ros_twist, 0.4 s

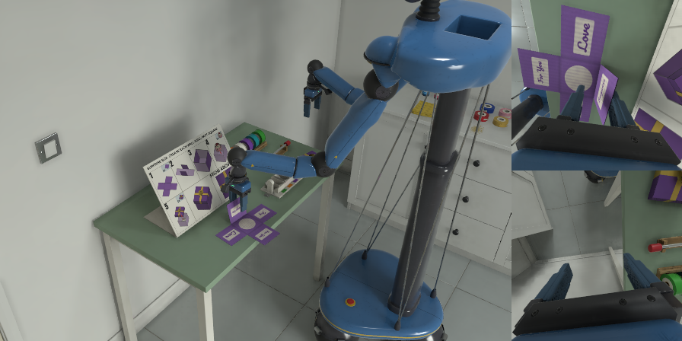R 572 -276 142, 0 0 -100, 0 100 0, 94. L 491 460 74, -1 0 -100, 99 -15 -1, 45. Base. Camera -446 1758 1356, 45 -68 -57, -83 -56 1

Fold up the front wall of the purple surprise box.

right_twist: {linear: {x: 0.000, y: 0.000, z: 0.000}, angular: {x: 0.00, y: 0.00, z: 0.00}}
right_gripper: {position: 0.094}
left_twist: {linear: {x: 0.011, y: -0.004, z: -0.006}, angular: {x: 0.03, y: 0.15, z: 0.00}}
left_gripper: {position: 0.026}
cmd_vel: {linear: {x: 0.000, y: 0.000}, angular: {z: 0.000}}
